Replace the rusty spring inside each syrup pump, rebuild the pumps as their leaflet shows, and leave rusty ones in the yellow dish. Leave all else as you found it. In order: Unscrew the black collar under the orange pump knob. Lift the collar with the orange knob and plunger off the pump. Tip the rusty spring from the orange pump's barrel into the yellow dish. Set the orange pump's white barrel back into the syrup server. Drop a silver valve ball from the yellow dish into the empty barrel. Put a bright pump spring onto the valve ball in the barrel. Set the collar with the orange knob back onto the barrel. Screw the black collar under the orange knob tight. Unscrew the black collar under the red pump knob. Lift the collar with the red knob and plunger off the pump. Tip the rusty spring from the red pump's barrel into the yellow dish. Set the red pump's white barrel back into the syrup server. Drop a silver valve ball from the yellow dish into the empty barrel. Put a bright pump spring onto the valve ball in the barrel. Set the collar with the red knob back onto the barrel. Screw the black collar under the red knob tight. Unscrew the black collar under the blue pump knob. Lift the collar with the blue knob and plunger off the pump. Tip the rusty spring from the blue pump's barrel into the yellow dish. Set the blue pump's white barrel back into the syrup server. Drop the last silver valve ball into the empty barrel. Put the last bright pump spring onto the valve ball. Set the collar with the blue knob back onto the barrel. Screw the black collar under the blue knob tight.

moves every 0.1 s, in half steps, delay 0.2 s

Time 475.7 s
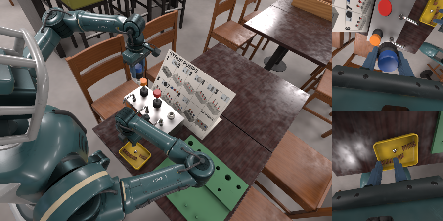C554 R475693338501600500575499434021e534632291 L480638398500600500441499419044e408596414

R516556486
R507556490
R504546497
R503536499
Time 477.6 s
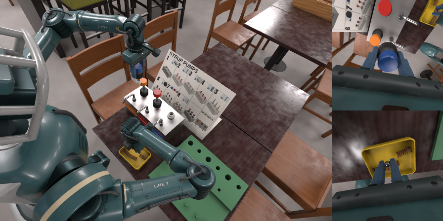C554 R478692335501600500575500434014e535632286 L480638398500600500441499419044e408596414

R505382503500502500500e504430502
R522388518500504500500
R540400536500508500500
R560428555497514501500
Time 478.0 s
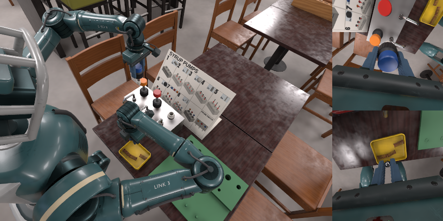C554 R480667336501600501574500433014e536618286 L480638398500600500441499419044e408595414

R574456571498518499500
R584482578500520500500
R591496582503520499500
R594502581501520498500
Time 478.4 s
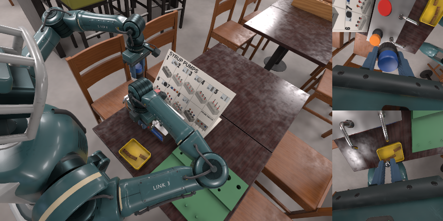C554 R492657348501600500567499426014e535613288 L480638398500600500441499419044e408596414

R592502580501520498500
R583510571501518498500
R569522559501514498500
R545548540501510498500
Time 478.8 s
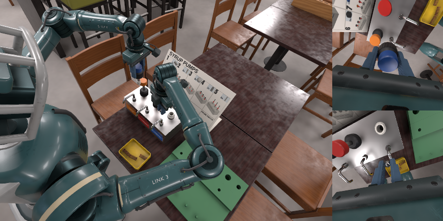C554 R513657367500600499554500416014e533614295 L480638398500600500441499419044e408595414

R525572522
R512574508
R504562502
R500544500
